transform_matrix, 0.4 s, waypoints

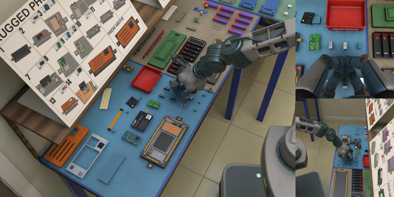R 474 -229 40, 46 -20 -87, -84 -41 -36, 1, tips 0 -9 159, 10 0 159, 0 10 159, -11 0 159. Base. Camera 434 551 1061, 12 -58 -81, -99 -10 -8
matrix: 0.280 -0.842 0.461 0.474 -0.892 -0.405 -0.198 -0.229 0.353 -0.356 -0.865 0.040; gripper: 0.001; thumb: 0.000 -0.009 0.159; index: 0.010 0.000 0.159; middle: 0.000 0.010 0.159; ring: -0.011 0.000 0.159
base: 0.000 0.000 0.000

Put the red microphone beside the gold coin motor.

matrix: 0.283 -0.843 0.457 0.436 -0.893 -0.405 -0.195 -0.211 0.350 -0.352 -0.868 0.059; gripper: 0.000; thumb: 0.000 0.000 0.153; index: -0.005 0.000 0.151; middle: 0.000 -0.005 0.151; ring: 0.005 0.000 0.150
